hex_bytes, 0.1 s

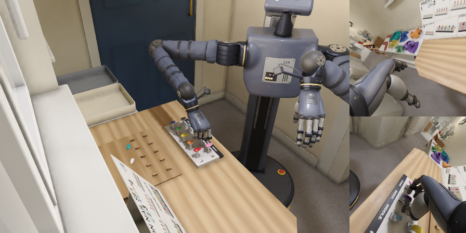R 105 822 949, 0 100 0, 54 0 -84, 6, tips 18 31 107, 18 60 108, 7 45 65, -10 42 57, -22 41 52. L 390 597 720, 0 100 0, 18 0 98, 96, tips 15 12 123, 21 -106 124, 4 -106 125, -13 -107 122, -28 -104 102. Base. Camera 873, -1 59 81, 100 2 0

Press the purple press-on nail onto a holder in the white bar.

80B8077EB800800800DC08007EF8048008348008007F28268017FD81D7FC80081A800800800800800800000800800800800800800800800800800800800800800800800800800
